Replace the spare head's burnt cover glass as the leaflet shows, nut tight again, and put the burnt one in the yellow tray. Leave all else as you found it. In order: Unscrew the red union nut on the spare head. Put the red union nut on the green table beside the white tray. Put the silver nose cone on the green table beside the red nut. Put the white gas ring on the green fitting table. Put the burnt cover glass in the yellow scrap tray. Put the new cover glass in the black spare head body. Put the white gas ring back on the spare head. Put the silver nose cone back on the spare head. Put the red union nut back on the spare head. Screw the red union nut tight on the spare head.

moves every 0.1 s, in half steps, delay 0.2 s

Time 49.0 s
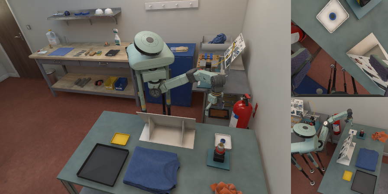C536 R593717491500600500414500449120e573692572

B526517500
B538524499
B546530499
B551533499
B552534500
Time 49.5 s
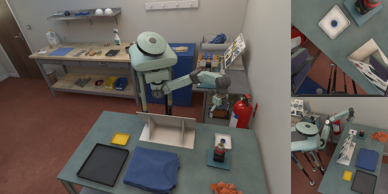C536 R600717483501600499414500449120e581692564

B550533500
B546530499
B539525499
B527518499
B514510500
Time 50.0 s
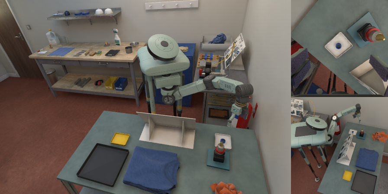C536 R621717459500600500414500449120e602692540

hold
hold
hold
hold
hold
